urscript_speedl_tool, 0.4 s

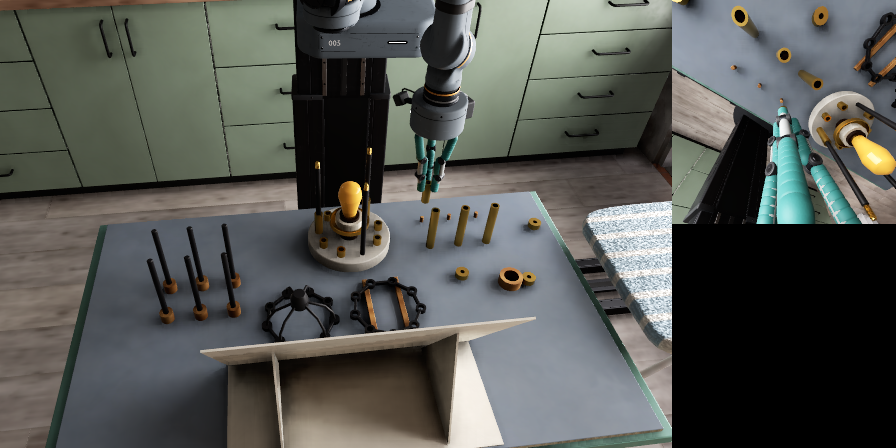R 191 746 907, 0 100 0, -5 0 -100, 15. Base. Camera 863, 0 69 72, 100 -1 0

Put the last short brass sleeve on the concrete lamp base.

speedl(in_tool([-0.013, 0.012, -0.020, 0.01, 0.00, 0.06]), a=5)
rq_move(235)
set_base([0.000, 0.000, 0.000])
